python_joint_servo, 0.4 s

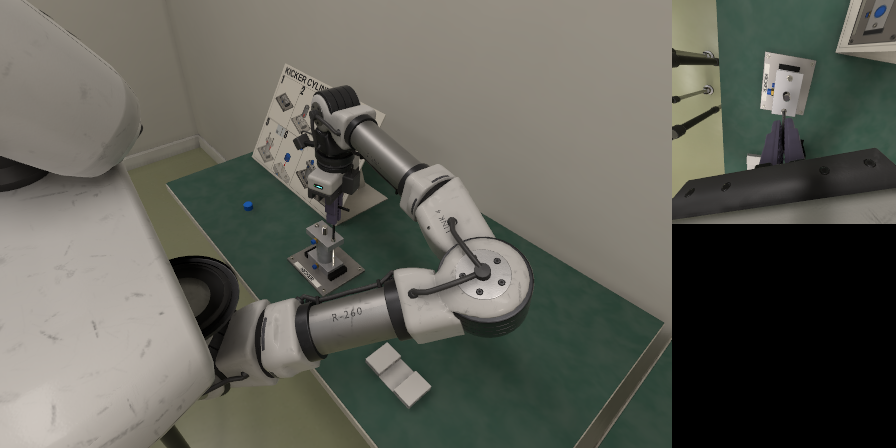R joints 40 110 -69 123 -62 95 -29, 558 165 170, -1 1 -100, 89 46 0, 5. Torso joints 577. Base. Camera 231 -327 669, 42 62 -66, 83 -55 1
arm.servo_j([0.702, 1.912, -1.201, 2.149, -1.074, 1.667, -0.508])
arm.gripper.move(0.005)
torso.move(0.577)
base.move(0.000, 0.000, 0.000)

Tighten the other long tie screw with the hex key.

arm.servo_j([0.711, 1.933, -1.210, 2.151, -1.067, 1.645, -0.404])
arm.gripper.move(0.001)
